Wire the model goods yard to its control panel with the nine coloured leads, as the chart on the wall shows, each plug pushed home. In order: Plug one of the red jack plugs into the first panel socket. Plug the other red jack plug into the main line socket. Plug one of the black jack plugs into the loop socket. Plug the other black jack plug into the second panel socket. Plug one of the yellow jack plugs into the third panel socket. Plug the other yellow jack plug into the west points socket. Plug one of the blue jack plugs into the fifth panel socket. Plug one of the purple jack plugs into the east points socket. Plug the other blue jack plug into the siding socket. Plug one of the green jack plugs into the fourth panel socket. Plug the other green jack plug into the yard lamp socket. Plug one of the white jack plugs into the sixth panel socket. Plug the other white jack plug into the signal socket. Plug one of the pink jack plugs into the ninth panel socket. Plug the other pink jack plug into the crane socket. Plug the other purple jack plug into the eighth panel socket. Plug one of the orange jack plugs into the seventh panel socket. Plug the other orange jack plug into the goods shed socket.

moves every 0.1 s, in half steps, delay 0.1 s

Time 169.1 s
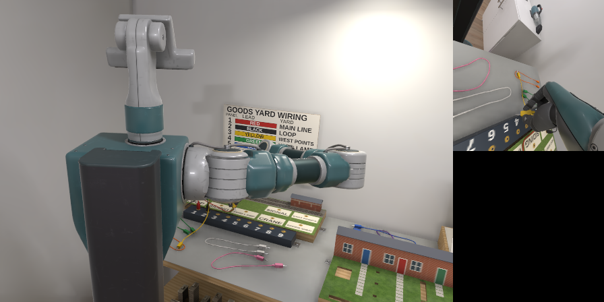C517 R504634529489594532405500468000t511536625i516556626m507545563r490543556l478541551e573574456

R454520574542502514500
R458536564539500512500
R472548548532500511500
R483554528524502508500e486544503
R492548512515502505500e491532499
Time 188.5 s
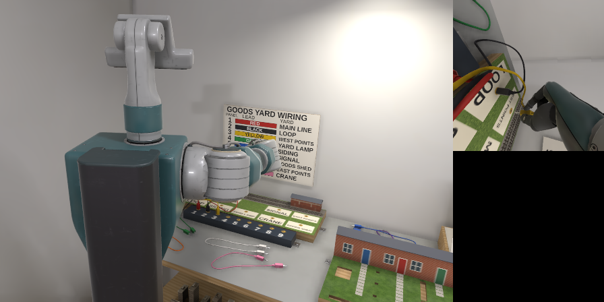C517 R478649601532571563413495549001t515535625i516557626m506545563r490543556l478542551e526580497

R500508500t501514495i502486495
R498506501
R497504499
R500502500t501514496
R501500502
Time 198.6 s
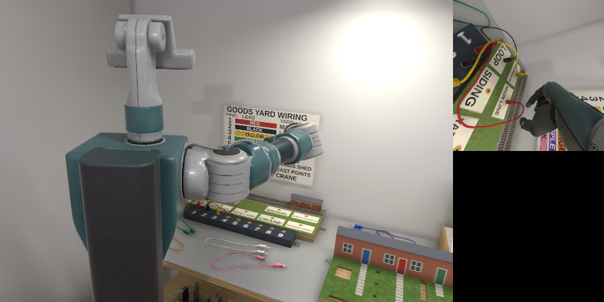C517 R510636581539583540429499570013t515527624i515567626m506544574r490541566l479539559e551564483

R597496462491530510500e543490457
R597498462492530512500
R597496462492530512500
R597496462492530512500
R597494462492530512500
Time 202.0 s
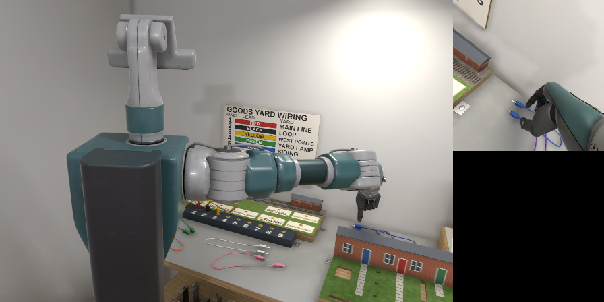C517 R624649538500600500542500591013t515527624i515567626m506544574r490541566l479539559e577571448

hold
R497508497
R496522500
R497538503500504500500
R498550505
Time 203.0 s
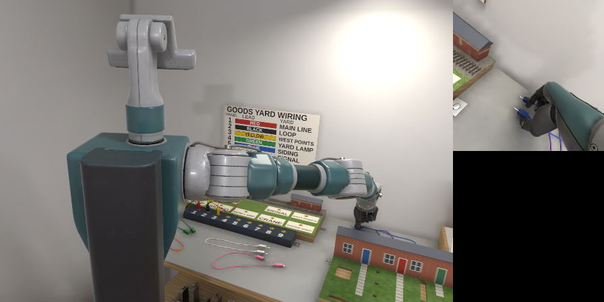C517 R624663540500600500544500590013t515527624i515567626m506544574r490541566l479539559e573580455

hold
hold
R497498497t500505500i500493500
R497500497
Rt500505500i501493500
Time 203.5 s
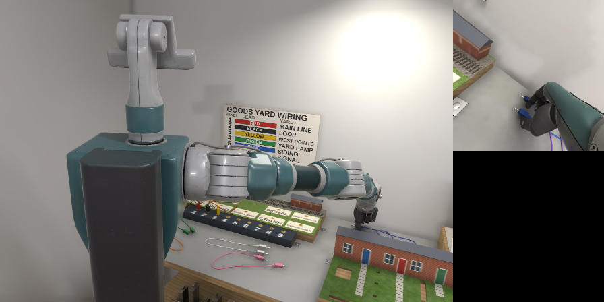C517 R625663540500600500544500590009t515530624i515564626m506544574r490541566l479539559e572581455

Rt500505500i501492499
Rt500504500i501492499
Rt500505500i501493500
Rt500505498i501494498
Rt501513495i502486494m500500498r500500498l500500498
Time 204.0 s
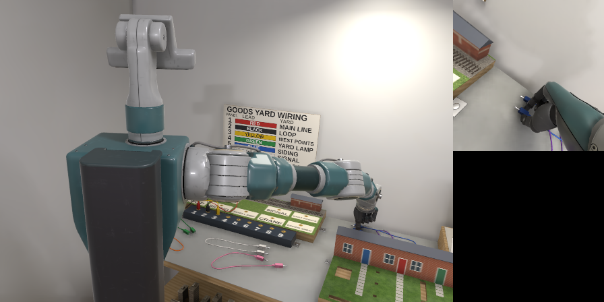C517 R625663540500600500544500590002t515534625i516557627m506544574r490541566l479539559e572581455

Rt502520492i504479490m500500497r500500497
Rt503521492i504479490m500500497l501500497
Rt503521492i504479491m500500497r500500497
Rm500500497r500500497l501501498
R494498496m500500497l500500498
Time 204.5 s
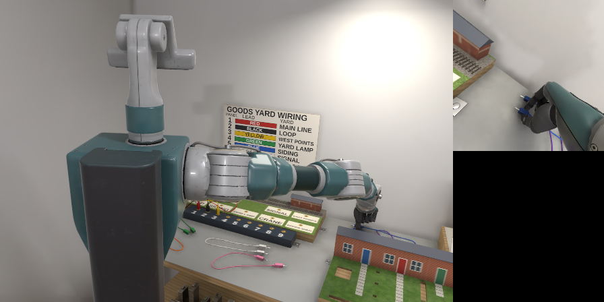C517 R624663540500600500544500590000t515535624i516556625m506544570r490540562l479539556e572581455

Rm500500497r500500497l500500498
hold
R494496496m500500497r500501497l500501498
R496488495
R496476495
R495450493499502498500m500501497r499501498l500501498
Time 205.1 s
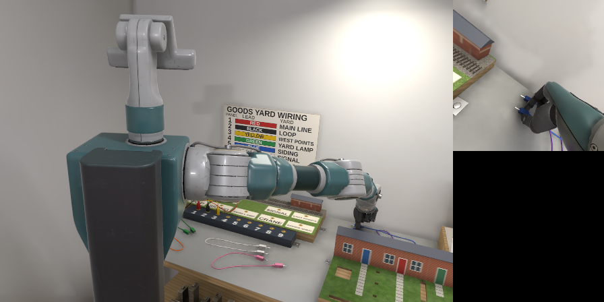C517 R624663540500600500544500590000t515535624i516556626m506544565r490541558l479540553e572580455

R494424491e516446476
R496404484500504500500e522444468
R496392480500508500500e522446457
R496386478500508500500
R496382480500508500500
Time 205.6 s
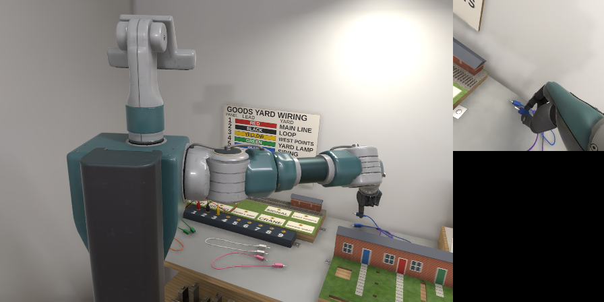C517 R625643537501600500548500588000t515535624i516556626m507545563r490542556l478541551e578567445

R496384480500508500500
R496386480499508503500
R498388477499508503500
R499388475500508500500
R501386474500508500500
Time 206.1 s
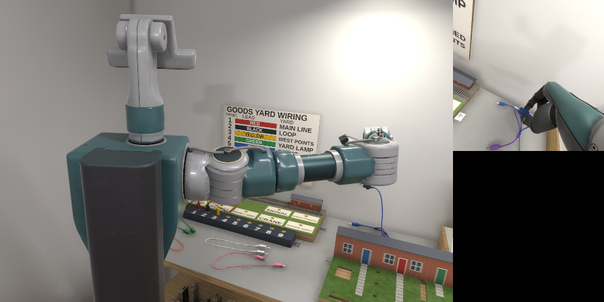C517 R625613532500600500554500584000t515535624i516556626m507545563r490542556l478541551e581560434

R499384475498508501500
R498386477498508501500e496472506
R496386478500508500500
R498382479499508498500
R499384481497508499500
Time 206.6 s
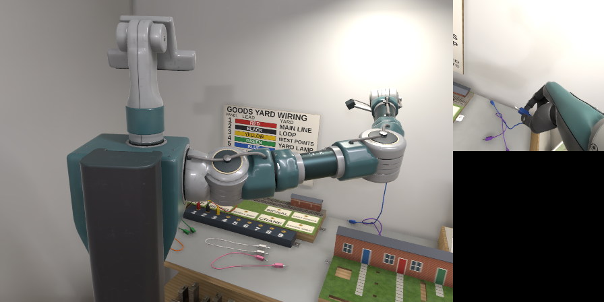C517 R625582526500600501561500579000t515535624i516556626m507545563r490542556l478541551e581555431

R497384486498508501500
R496386489500508500500
R495392493499508498500e476440537
R494402496499508498500
R494424496
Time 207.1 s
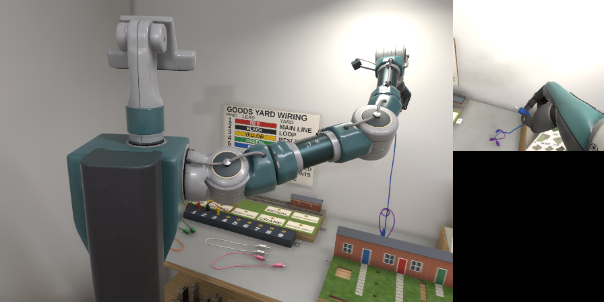C517 R626552523500600500567500575000t515535624i516556626m507545563r490542556l478541551e577543439

R495452498500502500500
R497476499500502500500
hold
R496498495
Rt504521492r500501500
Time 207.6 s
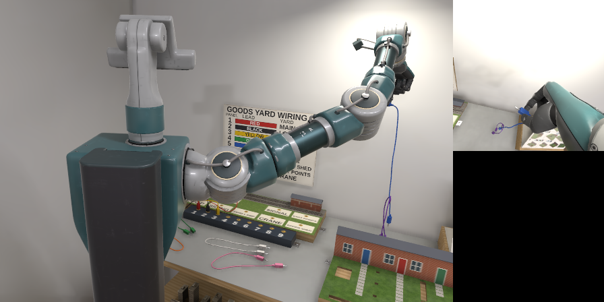C517 R625541523500600500569500572000t515535624i516556626m507545563r490542556l478541551e573535444

hold
hold
hold
hold
R497500497
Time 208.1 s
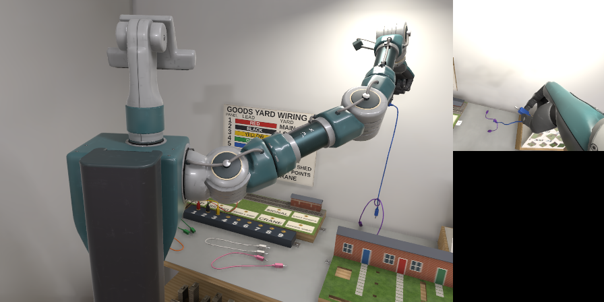C517 R625541523500600500569500572000t515535624i516556626m507545563r490543556l478541551e573535444

hold
R497500497
hold
hold
hold
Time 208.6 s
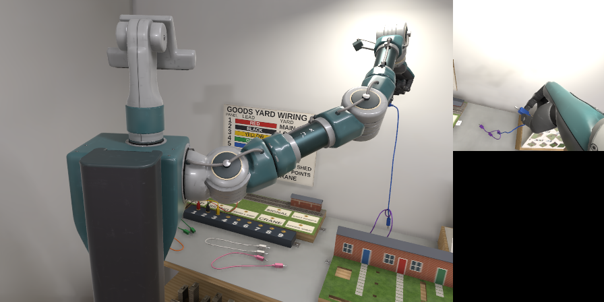C517 R625541523500600500569500572000t515535624i516556626m507545563r490543556l478541551e573535444

hold
hold
hold
hold
hold
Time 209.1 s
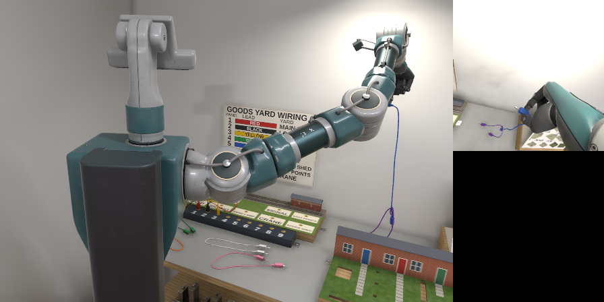C517 R625541523500600500569500573000t515535624i516556626m507545563r490543556l478541551e573536444

hold
hold
hold
hold
hold
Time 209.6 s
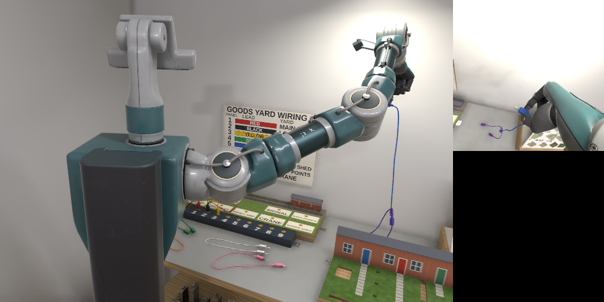C517 R625541523500600500569500572000t515535624i516556626m507545563r490543556l478541551e573536444

hold
hold
hold
hold
hold
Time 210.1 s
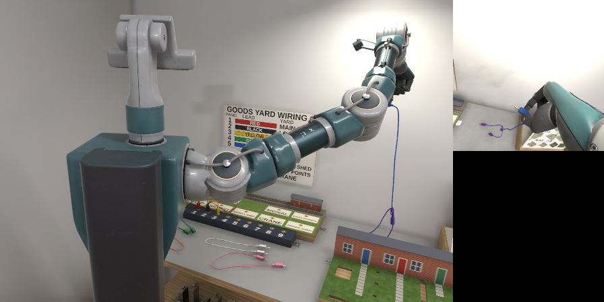C517 R625541523500600500569500572000t515535624i516556626m507545563r490543556l478541551e573536444

hold
hold
hold
hold
hold
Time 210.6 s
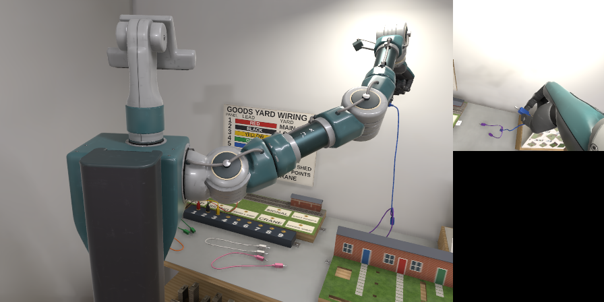C517 R625541523500600500569500572000t515535624i516556626m507545563r490543556l478541551e573536444

hold
hold
hold
hold
R494490496497502497500
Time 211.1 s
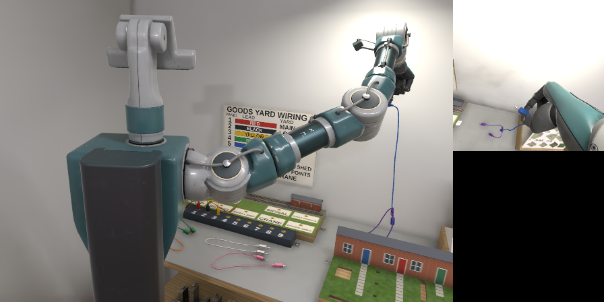C517 R625541523500600500569500572000t515535624i516556626m507545563r490543556l478541551e573536444

R490478495493504494500
R485460495489506487500
R486446491485508482500
R485440489482508481500
R484442487483508483500
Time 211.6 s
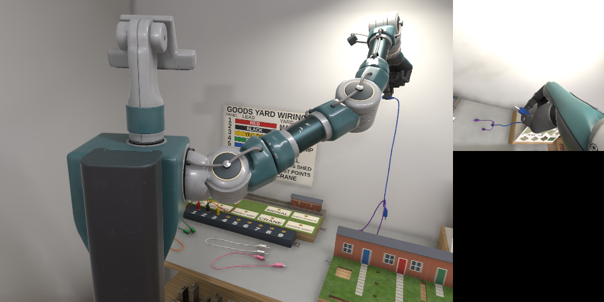C517 R624534522508599492572500570000t515535624i516556626m507545563r490543556l478541551e569530448

R487456488486506486500
R492470490490506491500
R495486493
hold
hold
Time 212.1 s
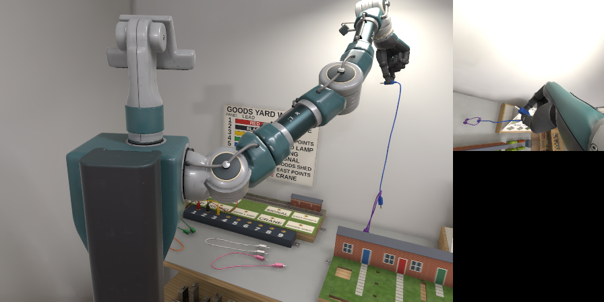C517 R622523520517597481576500565000t515535624i516556626m507545563r490543556l478541551e562523453

R496498495
hold
hold
hold
hold
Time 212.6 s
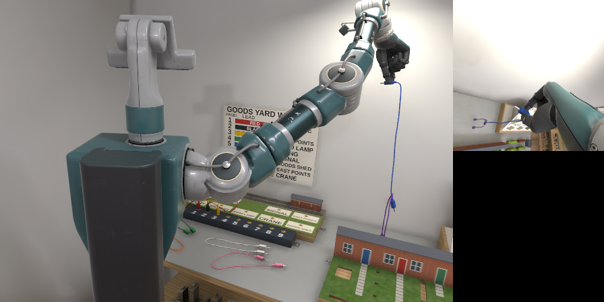C517 R623523519517597481576500565000t515535624i516556626m507545563r490543556l478541551e562523453

hold
hold
hold
hold
Rt505521492
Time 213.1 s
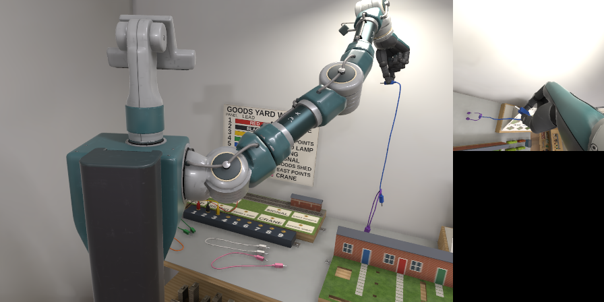C517 R623523519517597481576500566000t515535624i516556626m507545563r490543556l478541551e562523453

hold
hold
hold
hold
Rt502521492
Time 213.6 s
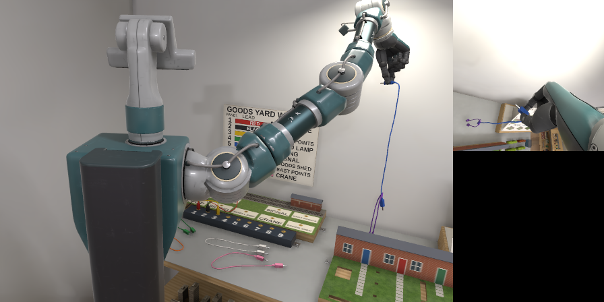C517 R623523519517597481576500566001t518535624i516556626m507545563r490543556l478541551e562523453

hold
hold
hold
hold
Rt501521492
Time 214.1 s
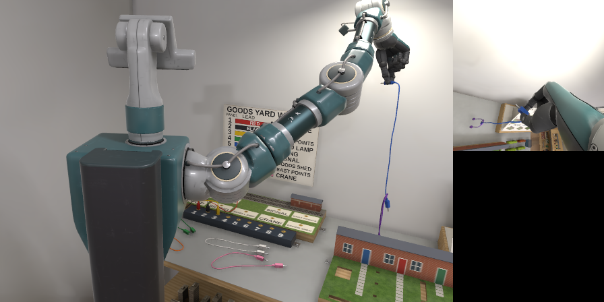C517 R623523519517597481576500566001t518535624i516556626m507545563r490543556l478541551e562523453

hold
hold
hold
hold
hold
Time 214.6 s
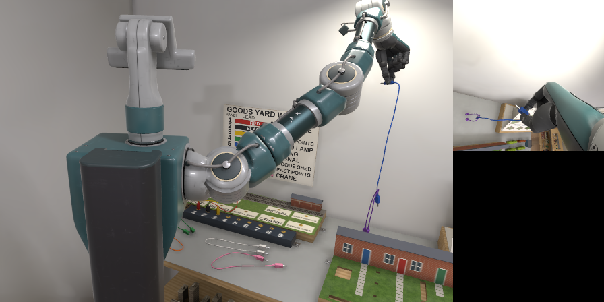C517 R623523519517597481576500566000t517535624i516556626m507545563r490543556l478541551e562523453

hold
hold
Rt501520492
hold
hold
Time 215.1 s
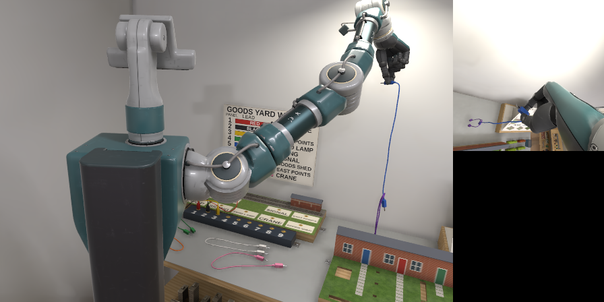C517 R623523519517597481576500566001t517535624i516556626m507545563r490543556l478541551e562523453

hold
hold
hold
hold
hold
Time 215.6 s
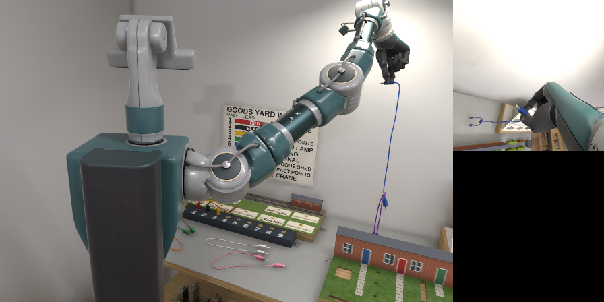C517 R623523519517597481576500566000t517535624i516556626m507545563r490543556l478541551e562523453

Rt500520492i504478490
hold
hold
hold
hold
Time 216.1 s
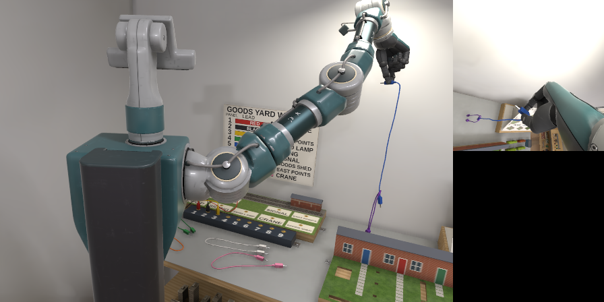C517 R623523519517597481576500566000t515535624i516556626m507545563r490543556l478541551e562523453

hold
hold
hold
hold
hold
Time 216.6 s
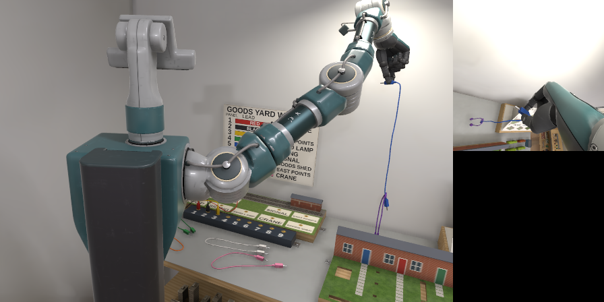C517 R623523519517597481576500566000t515535624i516556626m507545563r490543556l478541551e562523453

hold
hold
hold
hold
hold
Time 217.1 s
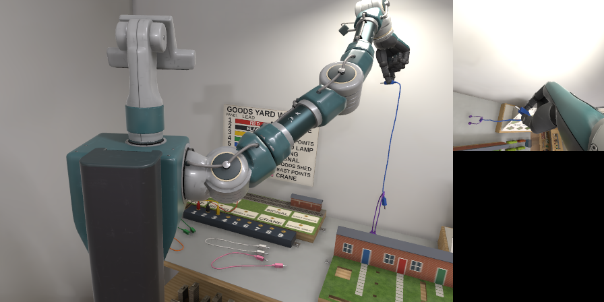C517 R623523519517597481576500566000t515535624i516556626m507545563r490543556l478541551e562523453

hold
hold
hold
hold
hold
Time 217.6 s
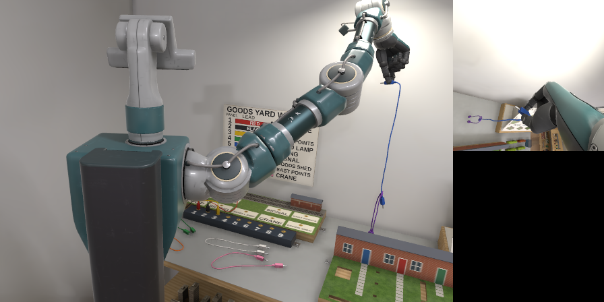C517 R623523519517597481576500566000t515535624i516556626m507545563r490543556l478541551e562523453

hold
hold
hold
hold
hold
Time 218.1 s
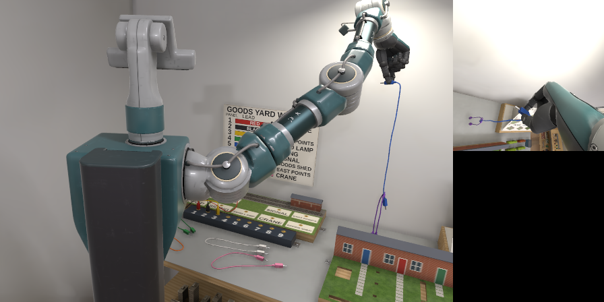C517 R623523519517597481576500566000t515535624i516556626m507545563r490543556l478541551e562523453

hold
hold
Rt503520493
hold
hold
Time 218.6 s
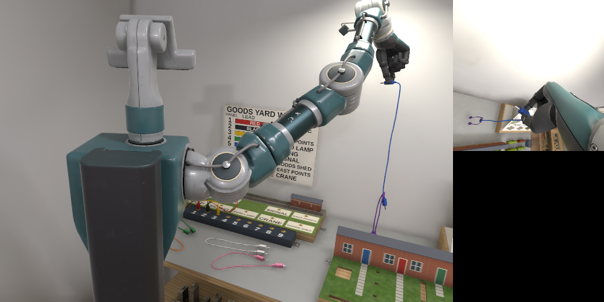C517 R623523519517597481576500566000t515535624i516556626m507545563r490543556l478541551e562523453

hold
hold
hold
hold
hold
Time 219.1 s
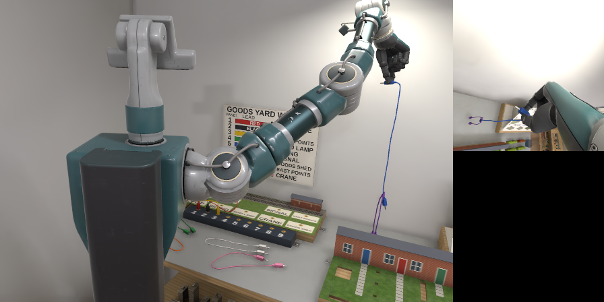C517 R623523519517597481576500566001t515535624i516556625m507545563r490543556l478541551e562523453

hold
hold
hold
hold
hold
